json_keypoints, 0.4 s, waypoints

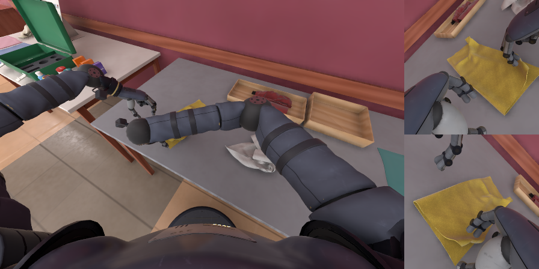R 444 137 42, 1 -1 -100, 94 -35 1, 48, tips 15 15 124, 24 78 125, 6 79 125, -10 40 66, -22 40 59. L 554 256 82, -12 -7 -99, -43 90 -1, 48, tips 15 -16 124, 23 -78 126, 6 -78 125, -10 -40 66, -21 -39 60. Base. Head 0 54. Camera 123 0 524, 58 0 -81, 0 -100 0
{"right": {"points": [442.6, 138.2, 161.9, 411.9, 148.8, 41.5, 475.7, 124.6, 42.4], "thumb": [14.8, 15.3, 124.4], "index": [23.8, 78.4, 125.1], "middle": [6.0, 78.5, 125.2], "ring": [-10.3, 39.9, 66.0], "little": [-21.7, 39.5, 59.5]}, "left": {"points": [568.2, 264.5, 201.0, 538.9, 286.2, 81.7, 568.3, 224.9, 82.7], "thumb": [15.1, -15.5, 124.5], "index": [23.4, -78.5, 125.6], "middle": [6.5, -78.5, 125.5], "ring": [-9.6, -40.3, 65.6], "little": [-21.4, -38.7, 59.7]}, "base": [0.0, 0.0, 0.000], "head": [-0.001, 0.950]}

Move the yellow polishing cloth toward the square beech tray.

{"right": {"points": [445.0, 140.1, 134.1, 416.8, 151.6, 13.2, 479.2, 124.8, 15.1], "thumb": [14.9, 15.0, 124.4], "index": [23.7, 78.5, 125.1], "middle": [6.0, 78.6, 125.2], "ring": [-10.3, 39.9, 66.1], "little": [-21.4, 39.5, 59.6]}, "left": {"points": [568.3, 264.6, 200.9, 538.9, 286.3, 81.6, 568.4, 225.0, 82.6], "thumb": [15.1, -15.1, 124.5], "index": [23.3, -78.5, 125.6], "middle": [6.4, -78.5, 125.5], "ring": [-9.6, -40.3, 65.7], "little": [-21.2, -38.8, 59.7]}}
